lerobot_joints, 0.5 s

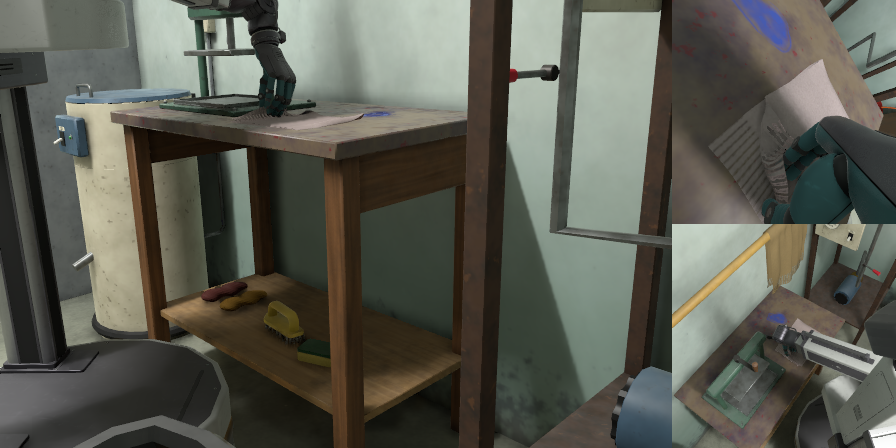R joints -46 74 16 -20 -82 83, 397 299 824, -36 3 -93, 76 -58 -31, 30, tips 15 25 122, 21 70 123, 4 70 123, -12 70 120, -28 72 108. Torso joints 687. Camera 605 -1204 978, -4 96 -28, 100 4 -3
{"j1.pos": -46.4, "j2.pos": 73.8, "j3.pos": 15.7, "j4.pos": -20.4, "j5.pos": -81.6, "j6.pos": 82.8, "grip.pos": 33, "thumb_x.pos": 15.0, "thumb_y.pos": 24.6, "thumb_z.pos": 121.8, "index_x.pos": 20.8, "index_y.pos": 70.0, "index_z.pos": 122.9, "middle_x.pos": 3.9, "middle_y.pos": 70.0, "middle_z.pos": 122.6, "ring_x.pos": -12.4, "ring_y.pos": 70.2, "ring_z.pos": 119.7, "little_x.pos": -27.6, "little_y.pos": 71.5, "little_z.pos": 108.0, "t1.pos": 687.2}

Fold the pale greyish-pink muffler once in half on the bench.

{"j1.pos": -45.0, "j2.pos": 78.3, "j3.pos": 15.5, "j4.pos": -21.3, "j5.pos": -88.2, "j6.pos": 78.0, "grip.pos": 33, "thumb_x.pos": 15.0, "thumb_y.pos": 24.4, "thumb_z.pos": 121.7, "index_x.pos": 20.5, "index_y.pos": 70.1, "index_z.pos": 122.9, "middle_x.pos": 3.6, "middle_y.pos": 70.1, "middle_z.pos": 122.5, "ring_x.pos": -12.3, "ring_y.pos": 70.9, "ring_z.pos": 119.6, "little_x.pos": -27.3, "little_y.pos": 71.9, "little_z.pos": 108.2, "t1.pos": 687.2}
